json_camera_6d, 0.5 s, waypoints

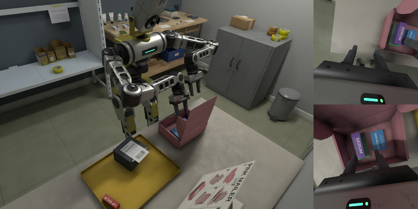R 141 50 1098, 19 92 35, -80 35 -49, 51. L 236 -73 1203, 20 92 35, -77 37 -52, 50. Base. Camera 1684, 4 -78 -62
{"right": {"position": [0.141, 0.050, 1.098], "rotation": [0.572, 0.185, -0.799, -0.798, 0.351, -0.490], "gripper": 0.051}, "left": {"position": [0.236, -0.073, 1.203], "rotation": [0.605, 0.170, -0.778, -0.772, 0.366, -0.521], "gripper": 0.050}, "base": [0.000, 0.000, 0.000]}

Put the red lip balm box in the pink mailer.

{"right": {"position": [0.002, 0.099, 1.026], "rotation": [0.306, 0.240, -0.921, -0.948, 0.164, -0.272], "gripper": 0.060}, "left": {"position": [0.236, -0.073, 1.203], "rotation": [0.606, 0.170, -0.777, -0.771, 0.367, -0.521], "gripper": 0.050}, "base": [0.000, 0.000, 0.000]}
